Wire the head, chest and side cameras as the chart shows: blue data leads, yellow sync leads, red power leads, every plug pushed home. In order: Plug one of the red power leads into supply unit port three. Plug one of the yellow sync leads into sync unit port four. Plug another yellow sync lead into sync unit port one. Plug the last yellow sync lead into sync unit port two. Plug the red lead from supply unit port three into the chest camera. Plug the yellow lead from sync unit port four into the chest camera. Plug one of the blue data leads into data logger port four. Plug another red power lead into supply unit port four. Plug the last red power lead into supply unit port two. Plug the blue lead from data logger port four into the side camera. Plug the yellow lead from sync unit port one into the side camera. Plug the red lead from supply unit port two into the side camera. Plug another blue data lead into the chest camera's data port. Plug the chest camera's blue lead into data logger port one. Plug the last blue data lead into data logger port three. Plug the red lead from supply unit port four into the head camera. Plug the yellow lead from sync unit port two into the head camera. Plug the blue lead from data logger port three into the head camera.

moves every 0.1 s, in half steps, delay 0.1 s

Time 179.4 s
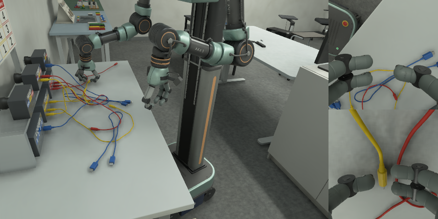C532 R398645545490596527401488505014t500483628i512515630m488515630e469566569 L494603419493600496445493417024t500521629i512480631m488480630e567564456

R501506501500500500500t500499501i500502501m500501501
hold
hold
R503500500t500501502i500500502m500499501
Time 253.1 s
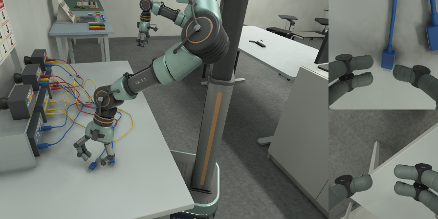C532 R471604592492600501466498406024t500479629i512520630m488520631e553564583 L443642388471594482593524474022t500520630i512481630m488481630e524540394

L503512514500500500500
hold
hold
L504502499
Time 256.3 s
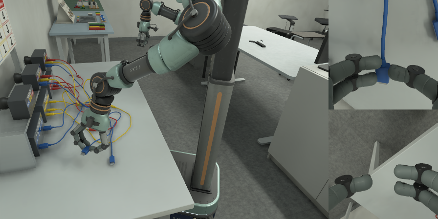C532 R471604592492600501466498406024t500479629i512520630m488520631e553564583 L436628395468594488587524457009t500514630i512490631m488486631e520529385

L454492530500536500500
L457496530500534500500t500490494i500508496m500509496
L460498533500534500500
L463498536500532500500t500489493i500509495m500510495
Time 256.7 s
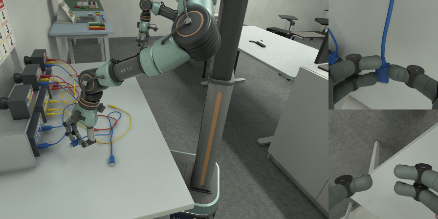C532 R471604592492600501466498406024t500479629i512520630m488520631e553564583 L428628400466594495576524439009t500514630i512490631m488486631e517536389

L464498538500532500500
L463502542501534501500
L461506546500534500500t500487492i500510494m500511494
L464506552500534500500i500511494m500512494
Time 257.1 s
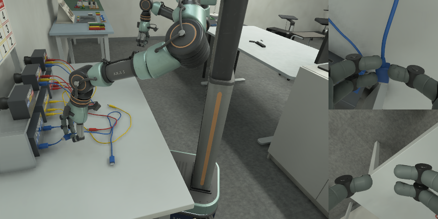C532 R471604592492600501466498406024t500479629i512520630m488520631e553564583 L420629409466594503559524423009t500514630i512490631m488486631e513544396

L465506556500536500500t500486491
L464508557500536500500i500512493m500513493
L460510556500536500500
L457514547500534500500
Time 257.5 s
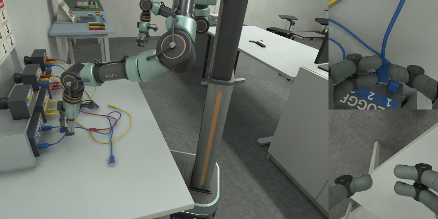C532 R471604592492600501466498406024t500479629i512520630m488520631e553564583 L411631421468594512537524410009t500514630i512490631m488486631e506552407

L457518536500528500500
L461522521500518500500
L470526507499508501500
L473526495
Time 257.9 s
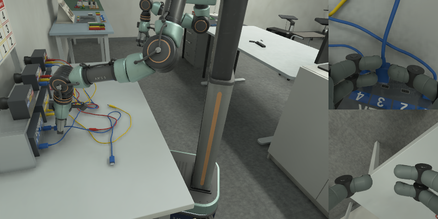C532 R471604592492600501466498406024t500479629i512520630m488520631e553564583 L403636426471594517524524406009t500514630i512490631m488486631e496556416

L475520491
L476510490t500485490m500514493
L482504493500500500500m500513493
L489498497
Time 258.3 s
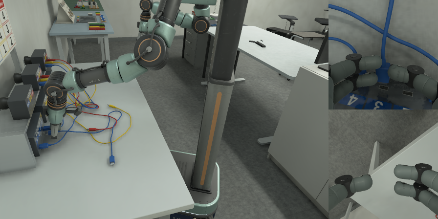C532 R471604592492600501466498406024t500479629i512520630m488520631e553564583 L398640424470594517524524406009t500514630i512490631m488486631e490556419

hold
hold
L503498500
hold
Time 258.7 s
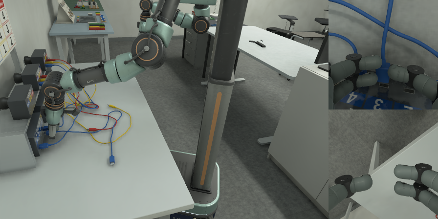C532 R471604592492600501466498406024t500479629i512520630m488520631e553564583 L397640424470594516524524406009t500514630i512490631m488486631e489556419

hold
L500498500497500500500
L500498500494502500500
L500498500494502500500
L500498500496500499500
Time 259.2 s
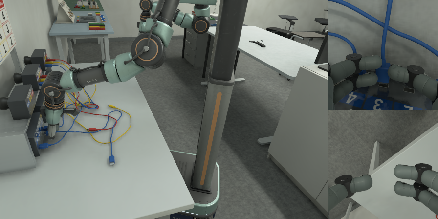C532 R471604592492600501466498406024t500479629i512520630m488520631e553564583 L397640424471595514523521405009t500514630i512490631m488486631e489556420

L497498497496500499500
L494498497
L492498497
L490498498
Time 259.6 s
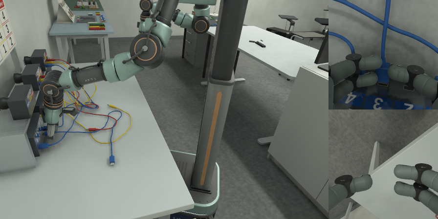C532 R471604592492600501466498406024t500479629i512520630m488520631e553564583 L396640424472595512523519405009t500514630i512490631m488486631e487556421

L489496497i500513493m500514493
L485496496t500483488i500514491m500515491
L480496494t500481487i500515491m500517491
L479496493499500501500t500481486i500516490m500517490
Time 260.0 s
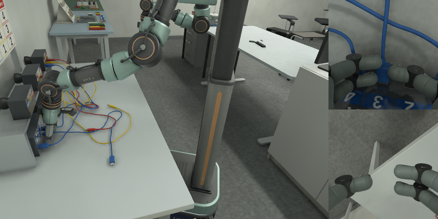C532 R472604592491600501466498406024t500479629i512520630m488520631e553564583 L395640423472595513523519405009t500514630i512490631m488486631e485555422

hold
L487496496
hold
hold
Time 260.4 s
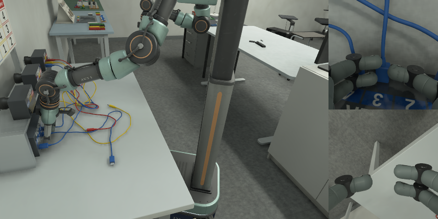C532 R472604592491600501466498406024t500479629i512520630m488520631e553564583 L394640423472595512523519405009t500514630i512490631m488486631e484555422

L493496498t500483488i500514491m500516491
L499496501t500492494i500505495m500507495
Lt500503499i500494498m500498498
L499496501t500507501i500490500m500494500
Lt500508501i500488501m500493500
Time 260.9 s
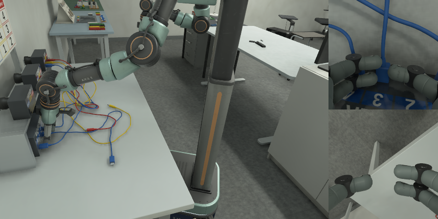C532 R471604592492600501466498406024t500479629i512520630m488520631e553564583 L393640423472595512523519405013t500516629i512487629m488485630e485555422

Lt500507500i500490501
Lt500502499i500496500m500498500
hold
L504498499i500501500
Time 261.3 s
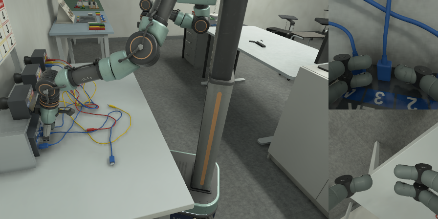C532 R471604592492600501466498406024t500479629i512520630m488520631e553564583 L393639423471595512523519405026t500522629i512479630m488479631e485555422

hold
L504498499i500501500
hold
hold
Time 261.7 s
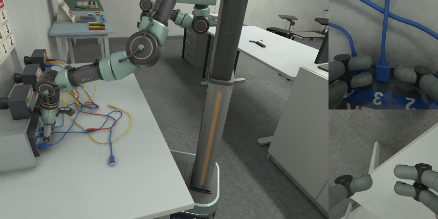C532 R471604592492600501466498406024t500479629i512520630m488520631e553564583 L394640423472595512523519405025t500521629i512479630m488480631e485555421

L501498501
L506492503
L515482507
L525472509
L532464510
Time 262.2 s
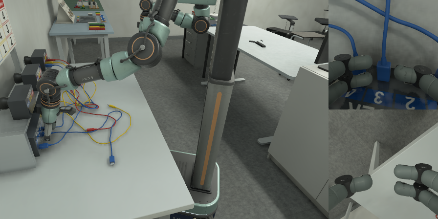C532 R471604592492600501466498406024t500479629i512520630m488520631e553564583 L396637424472595512523519405024t500521629i512480630m488480631e489556419

L541462513
L552462519497502500500
L567468527493502498500
L589476534490502498500
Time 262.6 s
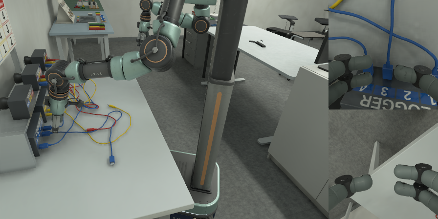C532 R471604592492600501466498406024t500479629i512520630m488520631e553564583 L407629428472595509522516404024t500521629i512480630m488480631e501556413

L600492540489504497500
L598508541489504497500
L584516535492502497500
L565518526493502498500
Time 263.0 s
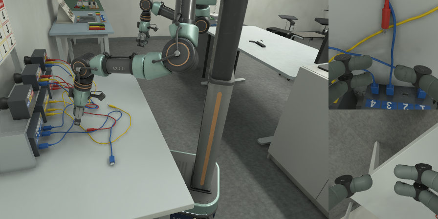C532 R472604592492600501466498406024t500479629i512520630m488520631e553564583 L426630435473596502521508402024t500521629i512480630m488480631e518557414

L541514516
L518506507
L504500501499500499500
hold
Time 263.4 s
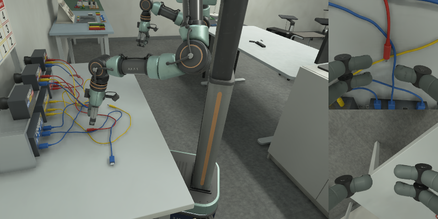C532 R471604592492600501466498406024t500479629i512520630m488520631e553564583 L432632438474596501520506402024t500521629i512480630m488480631e522558417

L501500499500500500500
hold
L503498500
L501506499500500494500t500495500i500505500m500505500
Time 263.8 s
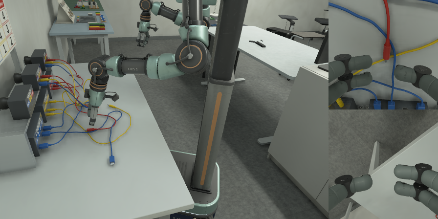C532 R471604592492600501466498406024t500479629i512520630m488520631e553564583 L432632437474597501520506402024t500521629i512480630m488480631e522558417

L499520496499500484500
L494528497498502477500m500505500
L494530500498502475500t500497500i500504500m500504500
L496528501499500479500t500502500i500500501m500501500
